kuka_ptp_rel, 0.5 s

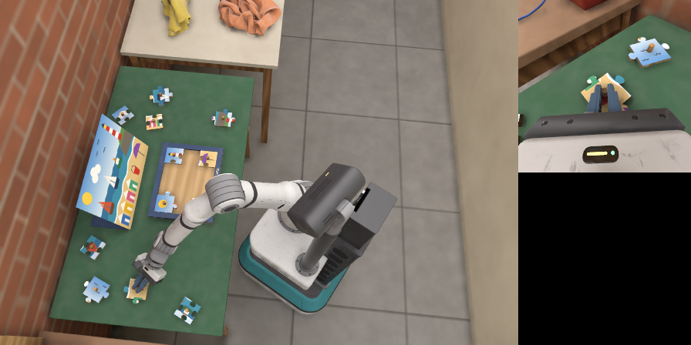R joints -54 37 111 -56 -28 -147, 377 578 27, 9 79 -61, 99 -11 1, 10. Torso joints 349. Base. Camera -77 502 1560, 21 -33 -92, -82 -57 1

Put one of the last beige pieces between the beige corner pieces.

PTP_REL {A1 2.15, A2 -6.64, A3 3.06, A4 -8.65, A5 0.73, A6 7.79}
GRIP(0.5)
